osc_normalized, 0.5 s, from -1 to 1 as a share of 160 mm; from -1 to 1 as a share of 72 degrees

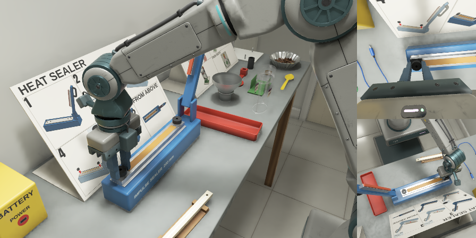R 561 105 96, 1 0 -100, 0 -100 0, 26. Camera 204 443 544, 43 -71 -55, -85 -52 0

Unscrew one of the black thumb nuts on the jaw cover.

[-0.002, 0.003, 0.002, 0.001, -0.001, -0.549, 0.26]
